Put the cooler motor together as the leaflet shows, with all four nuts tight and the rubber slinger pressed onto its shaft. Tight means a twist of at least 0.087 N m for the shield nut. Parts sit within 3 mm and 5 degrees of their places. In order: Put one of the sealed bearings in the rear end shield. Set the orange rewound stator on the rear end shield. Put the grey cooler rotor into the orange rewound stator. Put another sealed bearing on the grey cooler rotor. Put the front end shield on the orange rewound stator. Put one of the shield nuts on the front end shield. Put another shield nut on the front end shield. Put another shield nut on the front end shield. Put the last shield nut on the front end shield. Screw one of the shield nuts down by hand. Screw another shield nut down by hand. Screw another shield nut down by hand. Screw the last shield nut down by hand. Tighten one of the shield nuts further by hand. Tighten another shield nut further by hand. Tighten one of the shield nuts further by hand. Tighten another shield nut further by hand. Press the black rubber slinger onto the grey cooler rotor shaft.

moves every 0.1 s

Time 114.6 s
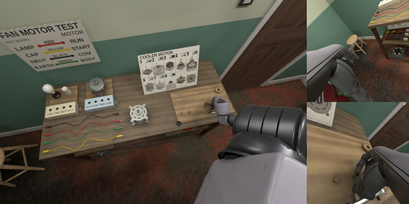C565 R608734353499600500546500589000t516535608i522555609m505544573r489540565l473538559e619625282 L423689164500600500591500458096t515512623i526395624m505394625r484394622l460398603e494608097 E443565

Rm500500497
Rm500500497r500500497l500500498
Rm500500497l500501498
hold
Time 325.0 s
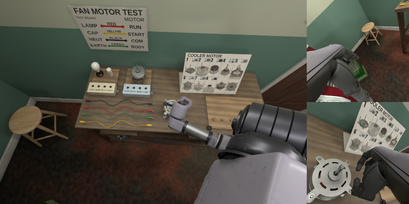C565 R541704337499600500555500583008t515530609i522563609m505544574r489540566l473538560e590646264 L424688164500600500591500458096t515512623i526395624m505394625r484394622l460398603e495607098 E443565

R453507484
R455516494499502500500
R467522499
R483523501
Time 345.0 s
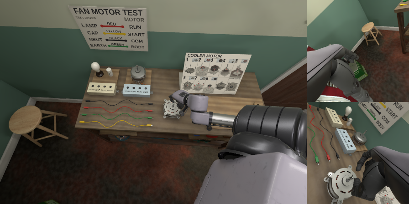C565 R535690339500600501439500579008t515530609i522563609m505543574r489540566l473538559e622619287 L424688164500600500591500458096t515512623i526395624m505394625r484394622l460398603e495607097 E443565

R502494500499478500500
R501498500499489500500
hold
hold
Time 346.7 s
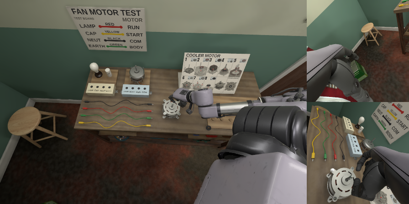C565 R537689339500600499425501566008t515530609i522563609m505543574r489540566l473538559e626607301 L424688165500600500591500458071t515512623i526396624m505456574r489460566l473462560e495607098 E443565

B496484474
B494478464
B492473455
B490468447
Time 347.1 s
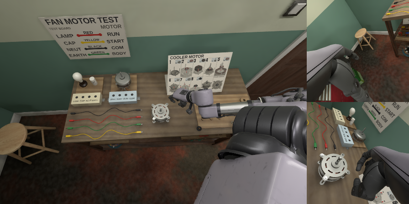C565 R537691336500600499426501568008t515530609i522563609m505543574r489540566l473538559e623610296 L420691165500600500590500456071t515512623i526396624m505456574r489460566l473462560e491609094 E443565

B488464440
B487461434
B485458428
B484456425
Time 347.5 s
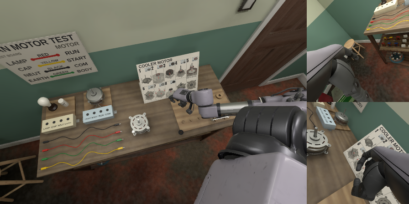C565 R544692337500600499427501568008t515530609i522563609m505543574r489540566l473538559e628610297 L425692167500600500589500455071t515512623i526396624m505456574r489460566l473462560e496610095 E443565

B484454422
B483452418
B483451416
B483451417
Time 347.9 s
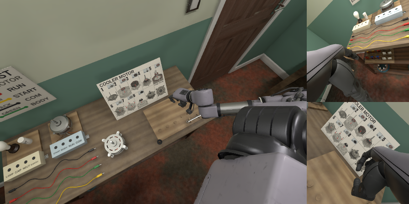C565 R538691335500600499425501566008t515530609i522563609m505543574r489540566l473538559e628609296 L424691162500600500590500457071t515512623i526396624m505456574r489460566l473462560e495609095 E443565

B483452418
B484453421
B485455425
B486458429
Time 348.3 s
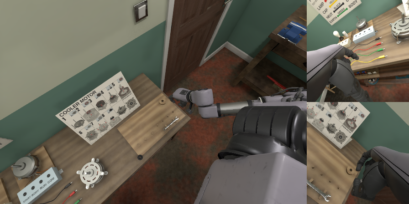C565 R535689340500600499427501568008t515530609i522563609m505543574r489540566l473538559e620607300 L417689169500600500589500455071t515512623i526396624m505456574r489460566l473462560e488607097 E443565

B486461433
B488465439
B490469447
B492473455
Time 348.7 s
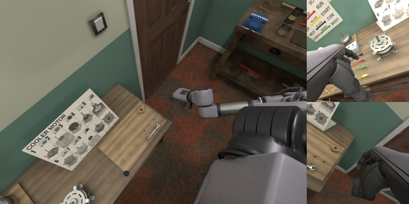C565 R539689336500600499426501567008t515530609i522563609m505543574r489540566l473538559e625608297 L422689165500600500590500456071t515512623i526396624m505456574r489460566l473462560e493608095 E443565

B493478464
B495484473
B497490482
B499495492
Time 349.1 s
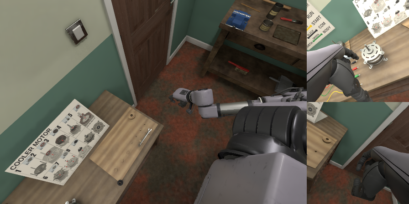C565 R535687335500600499424501565008t515530609i522563609m505543574r489540566l473538559e625605297 L424686160500600500591500459071t515512623i526396624m505456574r489460566l473462560e496605093 E443565

hold
hold
hold
E510500
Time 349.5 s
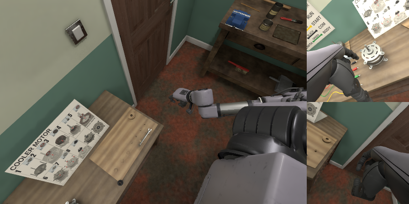C565 R535687335500600499424501565008t515530609i522563609m505543574r489540566l473538559e625605297 L424686160500600500591500459071t515512623i526396624m505456574r489460566l473462560e496605093 E443565

E530501
E559502
E590504
E618505
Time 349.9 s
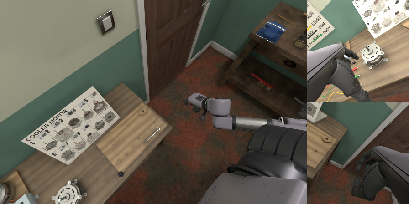C565 R551689329500600499439501579008t515530609i522563609m505543574r489540566l473538559e632607275 L407688180500600500581500441071t515512623i526396624m505456574r489460566l473462560e464607101 E454565

E641506
E657506
E666506
E665506
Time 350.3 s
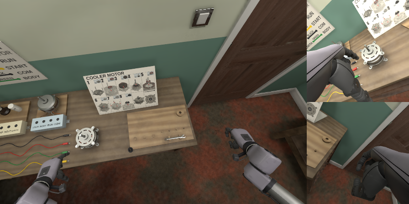C567 R600688278500600499498501600008t515530609i522563609m505543574r489540566l473538559e631606186 L395688245500600500529500404071t515512623i526396624m505456574r489460566l473462560e393606147 E496567

E658506
E645506
E622505
E595504
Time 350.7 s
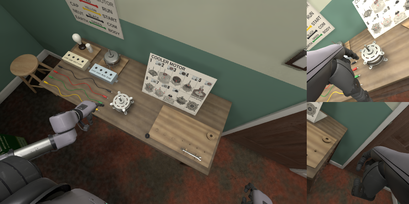C568 R604690212499600500559501581008t515530609i522563609m505543574r489540566l473538559e574608119 L420690308500600500466500406071t515512623i526396624m505456574r489460566l473462560e360608231 E531568

E563502
hold
hold
hold
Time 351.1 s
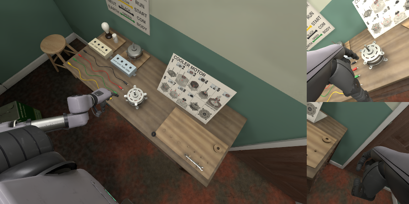C569 R600685189499600500574501567008t515530609i522563609m505543574r489540566l473538559e551603104 L441684322500600500447500415071t515512623i526396624m505456574r489460566l473462560e366603259 E540569

hold
hold
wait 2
L502505506501484500500t500497501i499508501
L505511511502467500500t500493501i499511501
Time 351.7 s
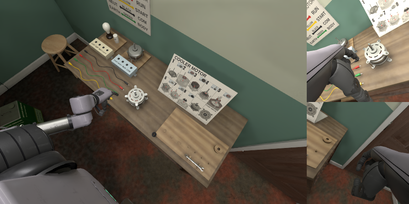C569 R599685188499600500575501566008t515530609i522563609m505543574r489540566l473538559e551603104 L442686324500600501461501408068t515511623i525400625m505456574r489460566l473462560e369608255 E540569

L511518512501459499500t500490501i499513501
L513522517502457500500t500489500i499511496
L514525522502455501500t500490498i499511491
L515526522502455501500t500490493i499510487
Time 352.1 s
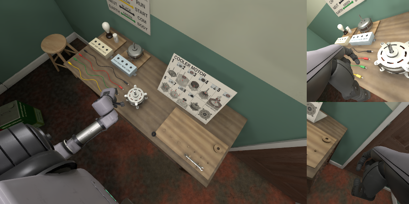C569 R600684188500600500575501566008t515530609i522563609m505543574r489540566l473538559e550603104 L447695332500600502523502403045t515497623i524417619m505456574r489460566l473462560e400638240 E540569

L515526523502454501500t500490489i499509488
L515525522502453502500t500490486i499509493
L515524521502454502500t500490490i499509497
L513523521502454502500t500490495i499510499
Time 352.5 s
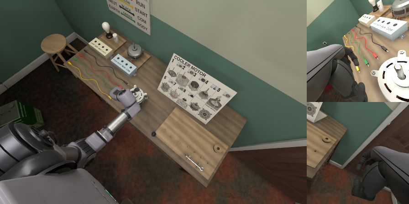C569 R600684188500600500575501566008t515530609i522563609m505543574r489540566l473538559e550603104 L452705340497600503574504432028t515485610i523427610m505456574r489460566l473462560e430648251 E540569

L510517517501460503500t500489499i499510500
L506510511500469503500t500489500i499505500
L503505505500481502500t500493500i500501500
L501501501500492501500t501498498i500505497m500501499r500500499l500500499
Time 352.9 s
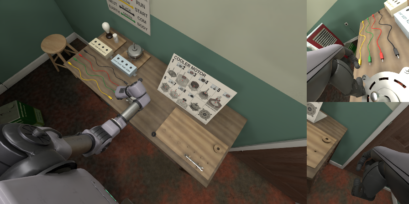C569 R600685188499600500575501566008t515530609i522563609m505543574r489540566l473538559e550603104 L455710345492600502596508473011t515472609i522435610m505456574r489460566l473462560e445647266 E540569

L500500500t500505500i500502500m500501500r500499500l500500499
Lt500502500r500500501l500501500
Lt500497501m500500501r500500501l500500501
hold
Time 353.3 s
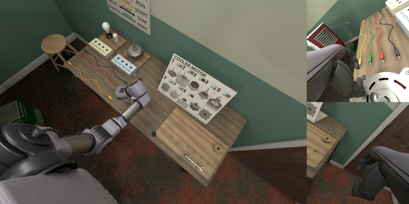C569 R600685188499600500575501566008t515530609i522563610m505543574r489540566l473538559e551603104 L455710345492600502596508474010t516473609i522438610m505457574r489460567l473463560e446647266 E540569

Lt500498499i500501499
L500503500500504499500t500494497i499507497m500500498r500500498l500500498
L500509500499511497500t500499500i500501500m500499500r500500499l500500499
L499512499499511497500t500495499i500503499m500500499r500500498l500500499
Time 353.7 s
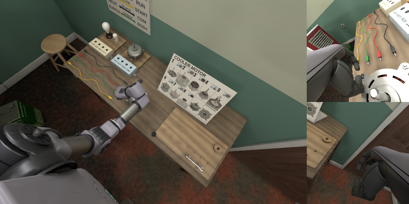C569 R600685188499600500575501566008t515530609i522563609m505543574r489540566l473538559e551603104 L455712345495600501593505465005t516469607i522441608m505456573r489460565l473463559e444647265 E540569

L499511499500506499500t499501502i500496502m500500501r500500501l500500501
L500508500
L501505500t500502501
L501503500
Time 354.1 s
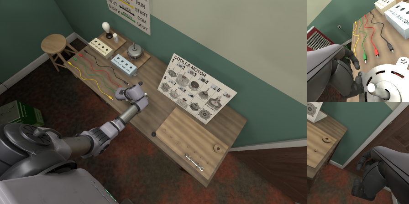C569 R600685188499600500575501566008t515530609i522563609m505543574r489540566l473538559e551603104 L455715345495600501592505462007t515469609i522438610m505457574r489460566l473463560e444647264 E540569

hold
hold
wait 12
Lt500495500i500504500
Lt500494500i500505500
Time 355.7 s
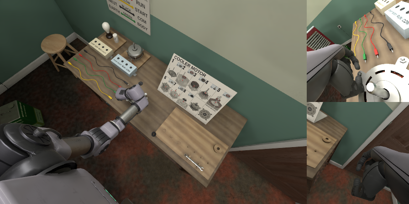C569 R600685188499600500575501566008t515530609i522563609m505543574r489540566l473538559e551603104 L455716345495600502592505462004t516467608i522440610m505457574r489460566l473462560e444647264 E540569

Li500505500
Lt500501500i500505500
Li500505500
Li500505500
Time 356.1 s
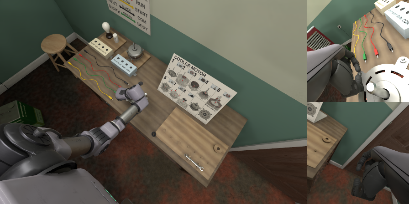C569 R600685188499600500575501566008t515530609i522563609m505543574r489540566l473538559e551603104 L455716345495600502592505462000t516467608i521446610m505457574r489460566l473462560e444647264 E540569

Lt500497499i500503498
Lt501489496i499508494m500500498r500500498l500500498
Lm500500497r500500497
Li499508495m500500497l500500497
Lt502491496i499509495m500500497r500500497
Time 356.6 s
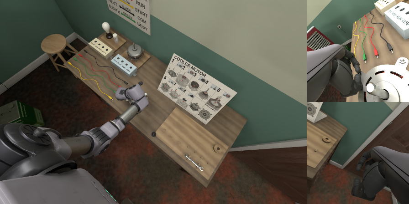C569 R600685188499600500575501566008t515530609i522563609m505543574r489540566l473538559e551603104 L455715345495600502592505462000t515464608i521448608m505456572r489460564l473462558e444647264 E540569

Lt502490495m500500497r500500497l500500498
Lt502489495i499509495m500500497l500499498
Lt502488494i499510494m500500497r500499498
Lr500499498l500499498
Lt503487493i499511493m500499498
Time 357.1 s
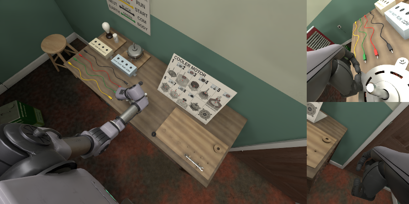C569 R600685188499600500575501566008t515530609i522563609m505543574r489540566l473538559e551603104 L455715345495600502592505462000t514465609i521448608m505456567r488459560l473461554e444647264 E540569

Lt503486493r500499498l500499498
Li499512492
Lt503485492m500500499
L499503499500504500500t503484492i499513492
L499502499500511500500t503484491i499514491m500500498r500500499l500500499
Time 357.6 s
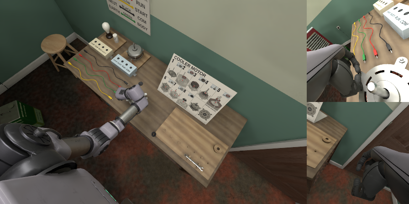C569 R600685188499600500575501566008t515530609i522563609m505543574r489540566l473538559e551603104 L455715345496600502591505458000t515465609i521448608m505456565r488458558l472461553e443647263 E540569

L499502500500516500500t504483491
L499503500500518500500t503482490i499515490r500499499
L499503500500517500500r500499499l500499499
L499503500499518500500t503481489i499515489m500500499
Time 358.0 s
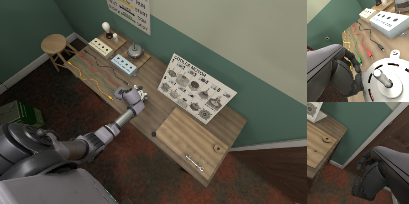C569 R600685188499600500575501566008t515530609i522563609m505543574r489540566l473538559e551603104 L455715345497600503578505437000t516465609i521448609m505455564r488457557l472460551e438648258 E540569

L499502500500514500500r500500499
L499502500500507500500
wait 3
Lt502483491i499513491m500500501r500500501
Lt502491495i500504496m500501505r500501504l500502503
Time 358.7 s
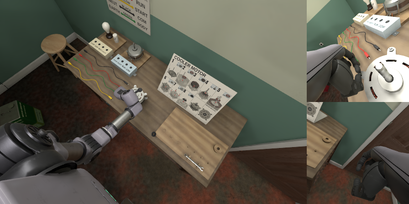C569 R600685188499600500575501566008t515530609i522563609m505543574r489540566l473538559e551603104 L455715345497600503571504430000t515465609i521448609m505455563r488457556l472460551e435648256 E540569

Lt501501499i501494500m500499507r500502508l501503506
Lt500505500i501490501m500501510r500501507l500501505
Lt500505500i501489502r500501505l500501505
Lr500501503l500500504
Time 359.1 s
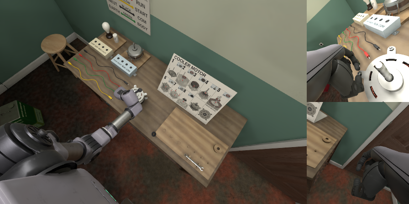C569 R600685188499600500575501566008t515530609i522563609m505543574r489540566l473538559e551603104 L455715345497600503571504430005t515468608i522439609m505457573r489459564l473462557e435648256 E540569

L500500500i500498501m500500501
Ll500500501
L500500500500496501500i500501500
L500500499500489500500
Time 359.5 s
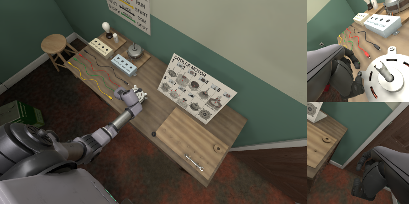C569 R600685188499600500575501566008t515530609i522563609m505543574r489540566l473538559e551603104 L454716345496600503573505432008t515470608i522437610m505457574r489460566l473462560e436648257 E540569

L501500500500483500500
L501500500500481500500
L501500500500481500500
L501500499500481500500
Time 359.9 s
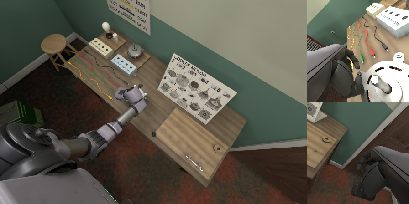C569 R600685188499600500575501566008t515530609i522563610m505543574r489540566l473538559e551603104 L455716345496600502588504453008t515470608i522437610m505457574r489460566l473462560e441648261 E540569

L501500499500485501500
hold
L500500500499498500500
L499500500
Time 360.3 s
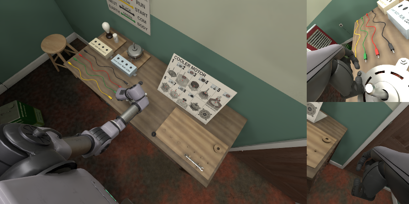C569 R600685188499600500575501566008t515530609i522563609m505543574r489540566l473538559e550603104 L455716345495600502594505465008t515470608i522437610m505457574r489460566l473462560e445647265 E540569

Lt500497500i499504500
Lt500495500i499505500
Li499505500
Lt500497500i499505499
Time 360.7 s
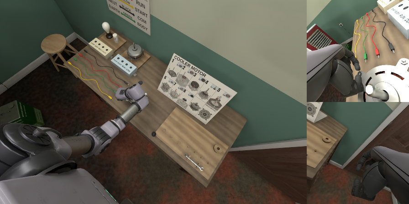C569 R600685188499600500575501566008t515530609i522563609m505543574r489540566l473538559e551603104 L455715345496600501594505465002t515466608i522442610m505457574r489460566l473462560e445647265 E540569

Lt500503500i499505500
Li499505500
Li499505500
Lt501497499i500501498
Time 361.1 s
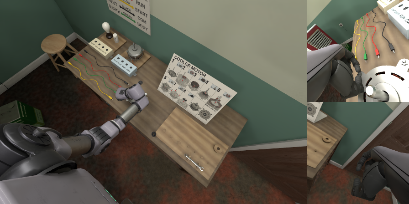C569 R600685188499600500575501566008t515530609i522563609m505543574r489540566l473538559e551603104 L455715345495600501594505465002t515469608i521447610m505457574r489460566l473462560e444647265 E540569

Lt501494498i500502497m500500497r500500498l500500498
Lr500500497
Lt500495499i499504498m500500497l500500497
Lm500500497r500500497
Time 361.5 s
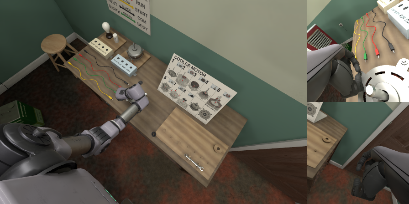C569 R600685188499600500575501566008t515530609i522563610m505543574r489540566l473538559e551603104 L455715345496600501594505465000t516466608i521446609m505457571r489460563l473462557e444647265 E540569

Lt501495499i500506498m500500497r500500497l500500498
Lt501494498i500506497m500500497l500500498
Lt501493498i500507496m500500497r500500497l500500498
Lm500500497l500500498
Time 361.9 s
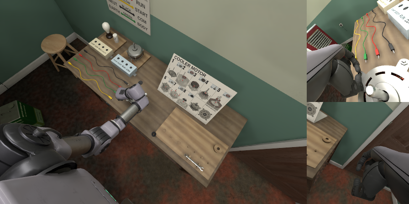C569 R600685188499600500575501566008t515530609i522563609m505543574r489540566l473538559e551603104 L455715345496600501594505465000t515466608i521446610m505457568r489460560l473462555e444647265 E540569

Lm500500497r500499497l500499498
hold
Lm500499498l500499498
L500502500m500499498r500499499
L500504500
Lm500499499r500499499l500499499
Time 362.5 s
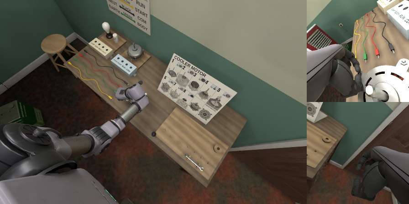C569 R600685188499600500575501566008t515530609i522563609m505543574r489540566l473538559e551603104 L455715345496600502594505465000t515466608i521446609m505455563r488458556l472460551e445647265 E540569

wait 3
Lt502489495i499511493m500500501r500499501
Lt503485493i499514490
Li499515490
Lt503484493
Lt503483492i499516489m500500499r500500499
hold
hold
L500504500500507500500
L499504500500514500500
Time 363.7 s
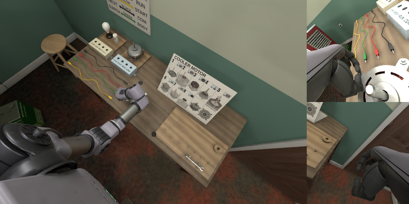C569 R600685188499600500575501566008t515530609i522563609m505543574r489540566l473538559e551603104 L455715345496600502592505462000t515465608i521446609m505455563r488457556l472460551e444647264 E540569

L499504500500518500500
L499504500500518500500
L499504499500518500500i499512492
L499505499499516500500
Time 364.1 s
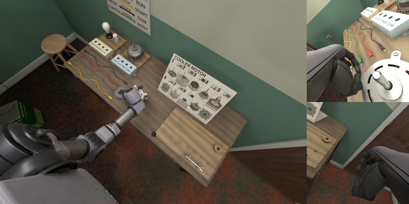C569 R600685188499600500575501566008t515530609i522563609m505543574r489540566l473538559e551603104 L455715346497600503579505439000t515463606i521449608m505455563r488457556l472460551e438648258 E540569

L499505499499510500500i499513491
hold
L499505499500501501500
hold
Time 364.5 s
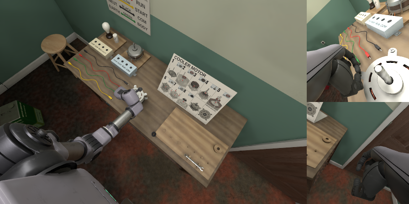C569 R600685188499600500575501566008t515530609i522563609m505543574r489540566l473538559e551603104 L455715346497600503574505433000t516463607i521449608m505455563r488457556l472460551e436648257 E540569

hold
Lt501489495i499510493
Lt501496499i500504498
Lt500501500i500499500
hold
Lt500501500
Lt500502501i500498501
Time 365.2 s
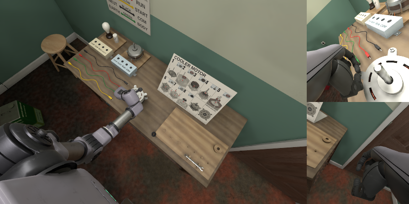C569 R600685188499600500575501566008t515530609i522563609m505543574r489540566l473538559e551603104 L455715346496600503574505433000t515464605i521449607m505455563r488457556l472460551e436648257 E540569

Lt500504501i500496501
Lt500509503i501489502m500501503r500501503l500501502
Lt500511504i501486503m500501506r500501505l500501504
Lt500509504i501490503r500501505l500501505
L500502499500499500500t500503502i500498501m500500506r500501505l500501505
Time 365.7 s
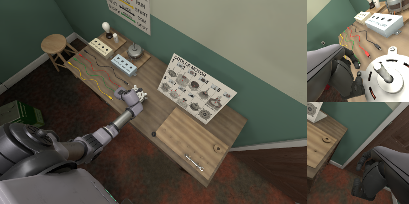C569 R600684188499600500575501566008t515530609i522563609m505543574r489540566l473538559e551603104 L455716345496600503574505433011t516473608i522436609m505456568r488458560l473461555e436648257 E540569

L500501500500495500500t500499501m500500505r500501505l500501504
L500499501501490501500t500497500m500500505r500501504l500501503
L501497501501487502500
L501498500501486502500t500497500
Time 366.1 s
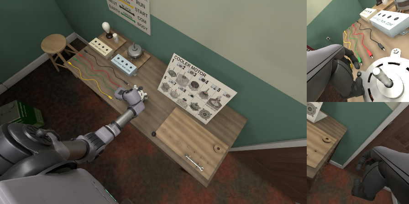C569 R600684188499600500575501566008t515530609i522563609m505543574r489540566l473538559e551603104 L455716345495600503581506442010t515472609i522437610m505456574r489459565l473463559e439648259 E540569

L501498501501486501500t501497499
L500498501501488501500
L500498502500492501500
hold
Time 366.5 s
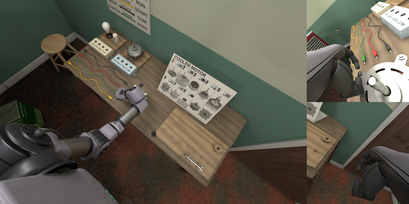C569 R600684188499600500575501566008t515530609i522563609m505543574r489540566l473538559e551603104 L455715345493600503590508456008t515470608i522437610m505456574r489459565l473463559e444647263 E540569

Lt501500500
hold
hold
L500500500
L500501500500501500500
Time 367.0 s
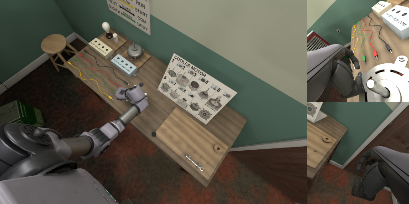C569 R600685188499600500575501566008t515530609i522563609m505543574r489540566l473538559e551603104 L455715345493600503590508457008t516470608i522437610m505456574r489459565l473463559e444647263 E540569

L500503499500503500500
L501504499500505500500
L500503499500504500500
hold
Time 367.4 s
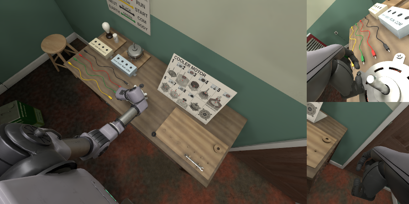C569 R600685188499600500575501566008t515530609i522563609m505543574r489540566l473538559e551603104 L455716345493600503588508452007t516469607i522437610m505456574r489459565l473463559e443648262 E540569

hold
hold
Lt500498501i500504500
Lt500496501i500505500
Li500505500
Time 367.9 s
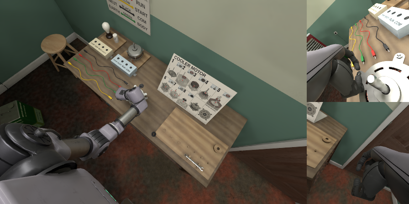C569 R600685188499600500575501566008t515530609i522563609m505543574r489540566l473538559e550603104 L455716345493600504587508452003t516467608i522441610m505456574r489459565l473463559e443648262 E540569

Li500505500
Lt500498501i500505500
Lt500498501i500505500
Lt500502501i500505500
